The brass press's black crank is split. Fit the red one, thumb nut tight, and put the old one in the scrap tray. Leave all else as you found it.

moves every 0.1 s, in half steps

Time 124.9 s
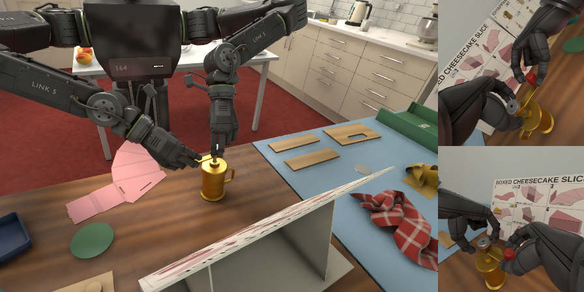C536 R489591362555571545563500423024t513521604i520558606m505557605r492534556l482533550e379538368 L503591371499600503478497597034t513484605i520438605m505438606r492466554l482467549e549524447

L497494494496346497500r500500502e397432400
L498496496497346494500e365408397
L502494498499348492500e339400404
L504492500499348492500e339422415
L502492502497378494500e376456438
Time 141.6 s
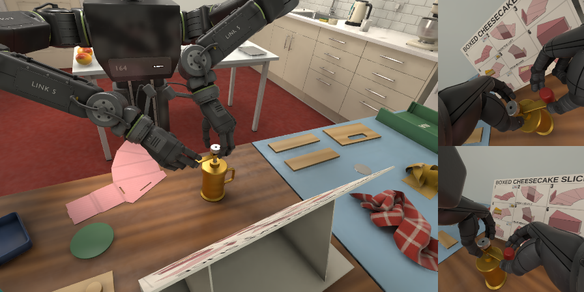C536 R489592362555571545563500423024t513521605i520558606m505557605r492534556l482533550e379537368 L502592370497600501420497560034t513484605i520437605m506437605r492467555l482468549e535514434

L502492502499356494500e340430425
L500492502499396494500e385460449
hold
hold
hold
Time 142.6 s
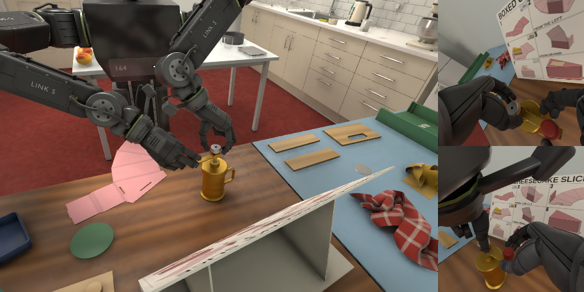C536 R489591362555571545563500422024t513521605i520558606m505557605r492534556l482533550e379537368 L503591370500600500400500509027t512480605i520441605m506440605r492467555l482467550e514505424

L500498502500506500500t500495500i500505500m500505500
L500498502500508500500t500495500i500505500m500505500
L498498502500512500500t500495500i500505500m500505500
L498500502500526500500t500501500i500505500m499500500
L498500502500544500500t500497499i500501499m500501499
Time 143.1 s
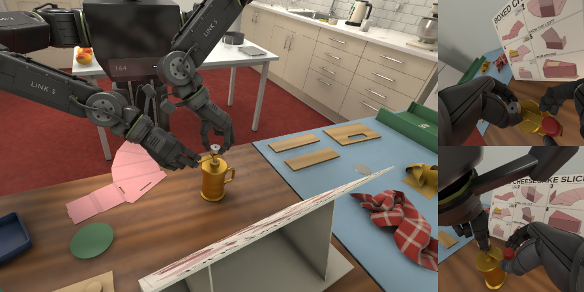C536 R489591362555571545563500422024t513521605i520558606m505557605r492534556l482533550e379537368 L503591370500600501402500518021t513479605i520446606m505444606r492467555l482467550e515504425

L500500502500578500500t500491498i499503499m500504499
L498500504500610500500t500485496i499505498m500507498r500500498l500500498e583508552
L497500504500634502500t500483495i499508498m499508497e629546571
L497500506500644502500r500500497l501500498e657588586
L501498506498648502500m500508497l501499498e652608594
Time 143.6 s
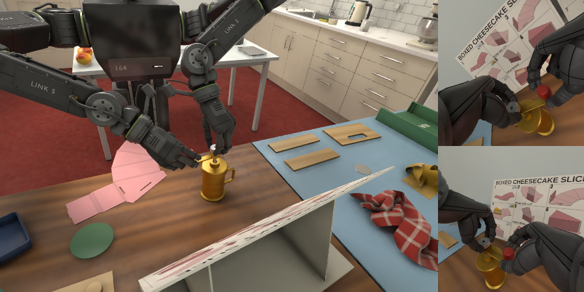C536 R489591362555571545563500422024t513521605i520558606m505557605r492534556l482533550e379537368 L502591370499600502443498582018t513476604i520447605m505445605r492467553l482467548e532508435

L503498506498648500500r500500498e626602596
L503498506496646500500r500500498l500500498
L503500506496642500500e558558564
L502500504496636502500r500500498l500500498
L504498500496630502500
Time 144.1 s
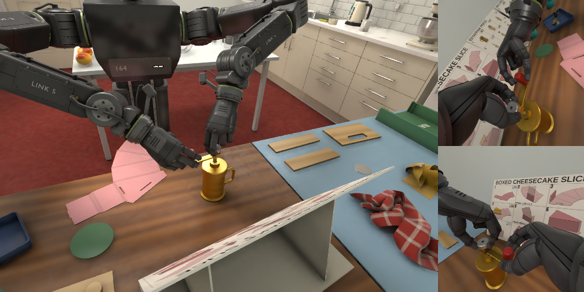C536 R489591362555571545563500422024t513521605i520558606m505557605r492534556l482533550e379537368 L502591371502600503536497593018t513475604i520447605m506444605r492467550l482467545e550523450

L504498500497628504500
L502498500498634504500r500499498l500499499e502576466
L500500500501644506500
L498500500501650506500e467558423
L498498502501632508500
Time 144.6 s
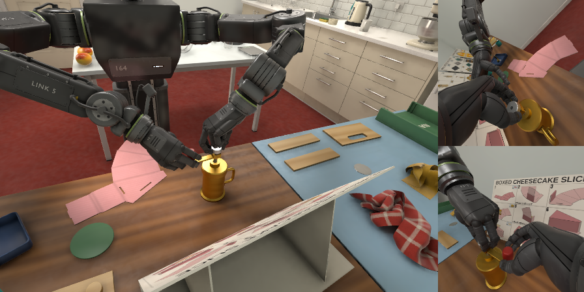C536 R489591362555571544563500422024t513521605i520558606m505557605r492534556l482533550e379537368 L503591370503600501596497526018t513476604i520447605m506444605r492466548l482466544e550536444

L498498502499588508500r499499499l500499499
L496498502501546506500
hold
hold
hold
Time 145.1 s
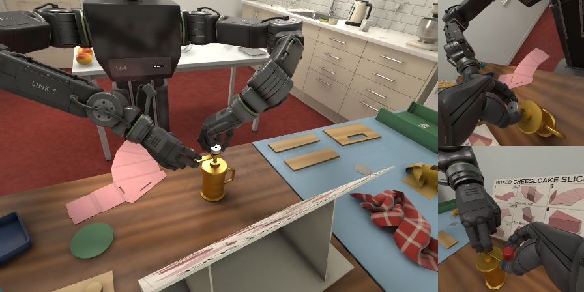C536 R489591362555571545563500423024t513521605i520558606m505557605r492534556l482533550e379537368 L503591370500600500600500498018t513476604i520447605m506444605r491465547l482465543e547539438

hold
L498500502500498500500t500492498i499504499m500505499r500499500
L498500502500492500500t500499500i500501500m500501500r500499500
L498500502500478500500t500501500i500499500m500499500r500501500
L498500502500460498500t500501500i500498500m500498500r500501500
L500500500500424498500t500501500i500497500m500497500e526478545
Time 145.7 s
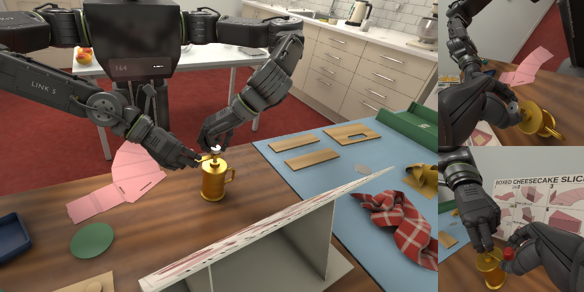C536 R489591362555571545563500422024t513521605i520558606m505557605r492534556l482533550e379537368 L503591370500600501600500507021t513478605i520446605m506443606r492465547l482465543e548539439

L498500500500390498500t500502500i500497500m500497500
L498498500498370500500t500506500i500493500m500494500r500500502l500501501
L496496502496366500500m500496500r500501503l500502504e510424551
L494494503496370502500i499495500r500501506l500501503e496418533
L492494503496376502500l501502503e492444515
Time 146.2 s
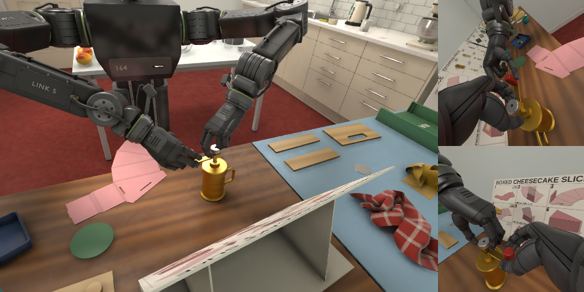C536 R489591362555571545563500423024t513521605i520558606m505557605r492534556l482533550e379537368 L503592370502600502563497578033t513483605i520438605m506437606r492466550l482466546e552528450

L492496503496376502500l501501504e492474497
L496496498494366501500r500500502e483490472
L497494494494356499500r500500502
L499492494492350499500e444474422
L497492494494348497500l500500501e416448405
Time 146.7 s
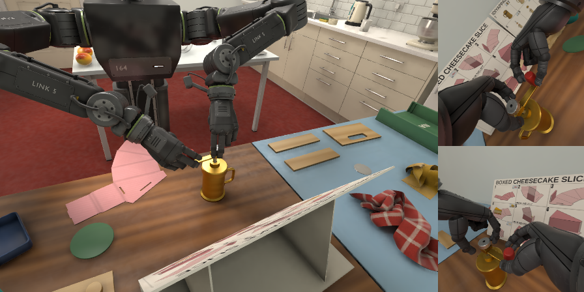C536 R489591362555571545563500422024t513521605i520558606m505557605r492534556l482533550e379537368 L503592370499600503477497597034t513484605i519437605m506437606r492467555l482467549e547523445

L498494496496348497500e379418398
L500496498497346494500e349402399
L502496500499346494500e330408410
L502492502499360494500e352440427
L500492502499402494500
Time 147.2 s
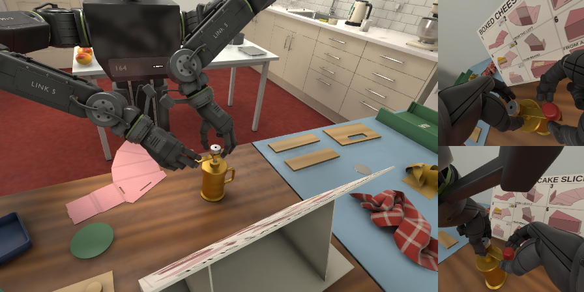C536 R489592362555571545563500423024t513521605i520558606m505557605r492534556l482533550e379537368 L503592370498600501405498531034t513484605i519437605m506437606r492467555l482467550e522507427

L498492502500446496500
hold
L500498504500492498500
hold
hold
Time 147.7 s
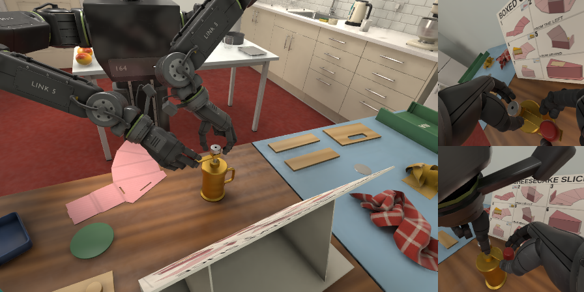C536 R489591362555571545563500423024t513521605i520558606m505557605r492534556l482533550e379537368 L503591370500600500400500508034t513484605i519437605m506437606r492467555l482467550e516506424

hold
L500498502500502500500t500496500i500504500m500505500
L500498502500504500500t500494500i500505500m500506500
L500498502500506500500i500505500m500506500
L500498502500506500500t500495500i500506500m500506500
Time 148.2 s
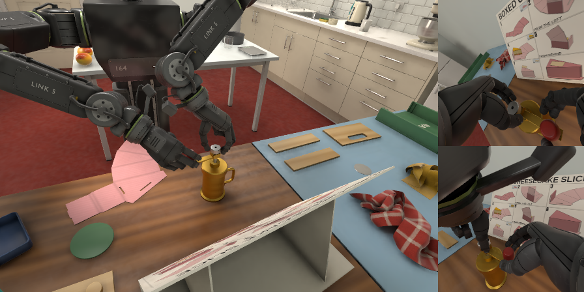C536 R489591362555571545563500422024t513521605i520558606m505557605r492534556l482533550e379537368 L503591370500600500400500509025t513479605i519442605m506443606r492467555l482467550e516506424

L500500502500508500500t500495500i500505500m500506500
L500500502500512500500t499500500i500506500m500501500
L500500502500526500500t500498500i500502500m500503499
L498500502500544500500t500492498i500503499m499505498l500500499
L498500502500578500500t501486496i500505498m499507497r500500498l500500498e538486534
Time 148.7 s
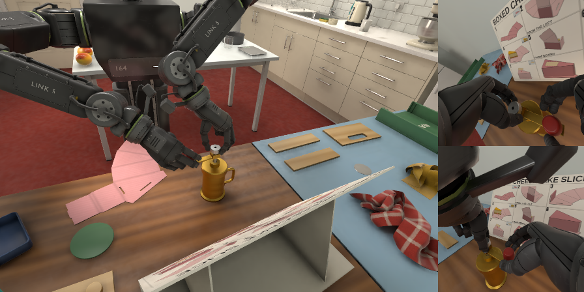C536 R489591362555571545563500422024t513521605i520558606m505557605r492534556l482533550e379537368 L503591370500600500402500519021t513479605i520446606m506445606r492467555l482467550e518505426

L498500502500610502500t501482495i499507498m499508497l501500498e571498552
L497500504500632502500t501484495i499508498m500508497r500500497l501500498e617536571
L495498505500644502500m500508497l501499498e649584585
L497498504500648500500i499509497r500500498e652614593
L500498504498648500500r500500498l500500498
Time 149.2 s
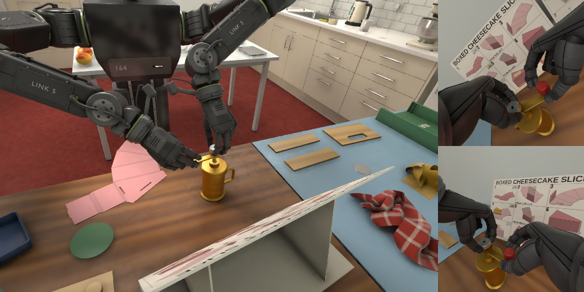C536 R489591362555571545563500422024t513521605i520558606m505557605r492534556l482533550e379537368 L502591370499600502452498588018t514476604i520446606m505446605r492466552l483467547e539513439

L503500506498642500500
L501500506498638502500r500500498l500500498
L500498504496632502500
L502498502496628502500
L502498500497628504500t500485495r500499498l500499499
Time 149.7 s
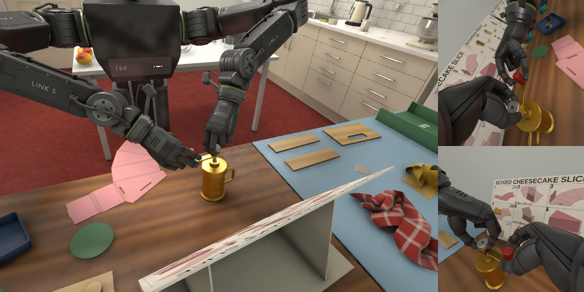C536 R489591362555571545563500422024t513521605i520558606m505557605r492534556l482533550e379537368 L502591371502600502543497590018t514476604i521446605m504446605r492467549l482467545e551524450

L502498500498634504500
L500498502501642506500
L498498502501648506500
L497498504501634508500e458546418
L497498504501594508500t499485496r500499499l500499499
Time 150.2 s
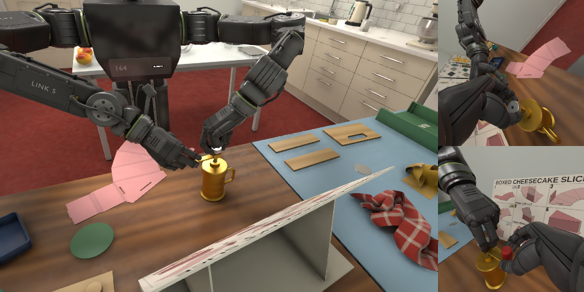C536 R489591362555571544563500422024t513521605i520558606m505557605r492534556l482533550e379537368 L503591370502600500598498520018t514476604i521446605m504446605r492466548l482466544e549538442

hold
hold
Lt499489497i498506498m501506498r499499499
L498498502
hold
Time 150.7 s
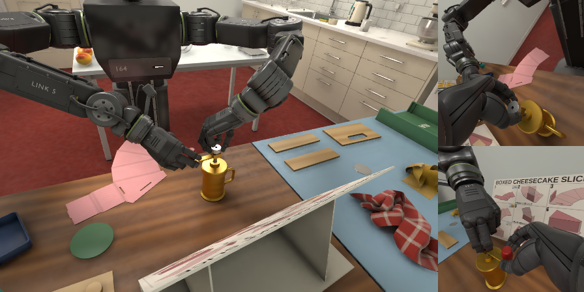C536 R489591362555571545563500423024t513521605i520558606m505557605r492534556l482533550e379537368 L503591370500600500600500498018t513477605i520446605m505446606r491464547l482465543e547539437

hold
L498498502500498500500t500493498i499504499m500504499
L498500502500492500500t500499500i500501500m500501500
L498500502500478500500t500501500i500499500m500499500
L498500502500460500500t500501500i500498500m500498500
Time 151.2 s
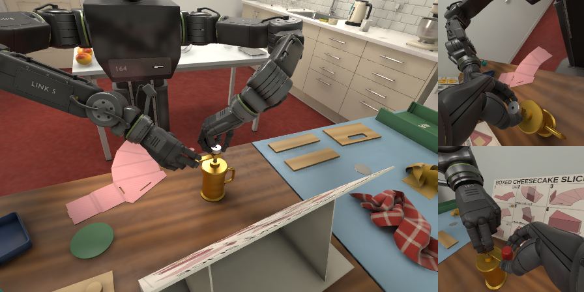C536 R489591362555571545563500423024t513521605i520558606m505557605r492534556l482533550e379537368 L503591370500600501600500504022t513479605i520445605m505445606r491464547l482465543e547539438

L498500502500424498500t500501500i500498500m500497500
L498498502500390498500t500502500i500497500m500497500e531466561
L498498502498370498500t500506500i500494500m500493500r500501502l500501502
L496496502496366500500t500505500r500502505l500501503e512426553
L494496503496370502500t500503500i500496500r500500504l501502505e498424532
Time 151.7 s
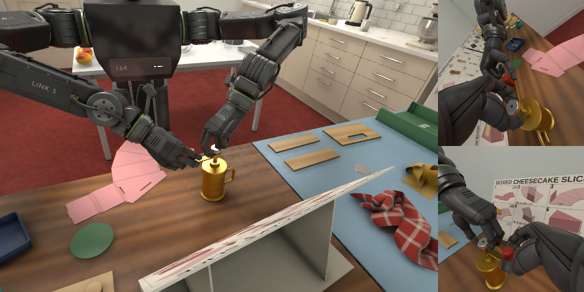C536 R489591362555571545563500423024t513521605i520558606m505557605r492534556l482533550e379537368 L503592370503600502576497565032t513484605i520439605m505438606r491465549l481466544e552532449

L492494503497374504500r500500503l500501503e496452517
L492494501496374502500l500500502e494480497
L494494499494368501500r500500502l500500501e485490474
L497494494492358499500l501500501
L499494494492350499500r500500502l501500501e447472424
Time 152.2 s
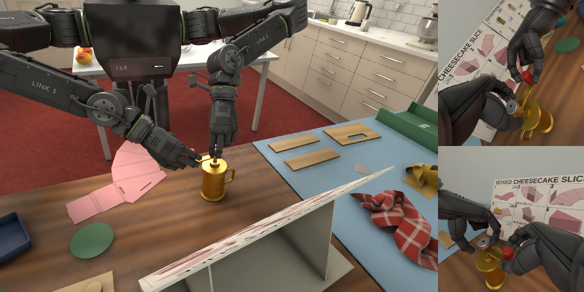C536 R489591362555571545563500423024t513521605i520558606m505557605r492534556l482533550e379537368 L503592371499600503488497599035t513484605i520438605m505437606r491465553l482467548e550525448

L497494494494348497500r500500502l500500501e418448405
L498494496496346497500l500500501e383418397
L500494498497348494500e353402399
L502494500499346494500r500501501e332402409
L502492502499360494500e336422425
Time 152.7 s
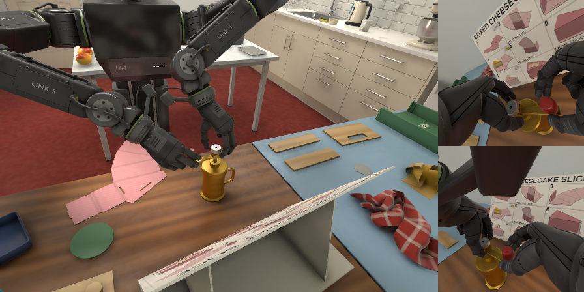C536 R489591362555571545563500423024t513521605i520558606m505557605r492534556l482533550e379537368 L503592370498600501408497540035t513484605i520438605m505437606r491466555l482467549e529511430

L500492500499400494500l500500501e379452452
hold
hold
hold
hold
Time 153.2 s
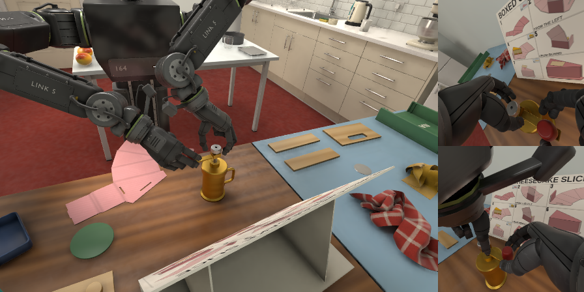C536 R489591362555571545563500423024t513521605i520558606m505557605r492534556l482533550e379537368 L503591370500600500400500508035t513484605i520438605m505437606r491466555l482467550e514505424

hold
L500498502500502500500t500495500i500504500m500505500
L500498502500504500500t500494500i500505500m500506500
L500498502500506500500t500494500i500505500m500506500
L500498504500506500500t500495500i500505500m500506499
L500498502500508500500t500495500i500505500m500506499
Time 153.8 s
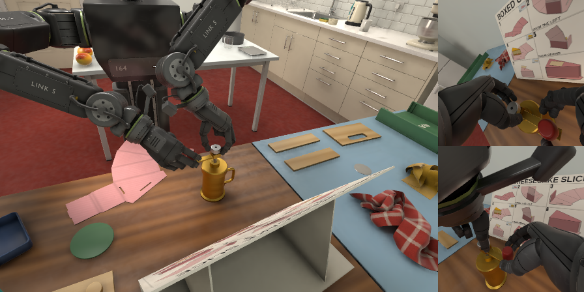C536 R489591362555571545563500422024t513521605i520558606m505557605r492534556l482533550e379537368 L503591370500600501401500510022t513478605i520443605m505443606r491466555l482467550e514505424

L500498502500512500500t500498500i500505500m500501500
L498500502500526500500t500500499i500506500
L498500502500544500500i500506499
L498500504500578500500t500493498i499502499m500504498
L498500504500610500500t500487497i499503498m500506497r500500498l501500498e583506552
